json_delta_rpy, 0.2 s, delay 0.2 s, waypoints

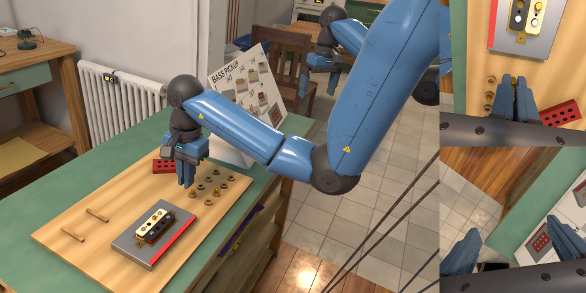R 552 -4 188, 0 0 -100, 0 100 0, 94. L 323 476 100, 0 -1 -100, 74 67 0, 8. Base. Camera -285 613 598, 79 -28 -54, -30 -95 5

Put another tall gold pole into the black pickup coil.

{"right": {"position": {"x": 0.4, "y": -0.2, "z": 0.2}}, "left": {"position": {"x": -60.8, "y": 56.2, "z": -5.0}, "rotation": {"roll": 0.3, "pitch": 0.3, "yaw": -0.5}, "grip": 0.00}, "base": {"forward": 0.0, "left": 0.2, "turn_left": 0.0}}
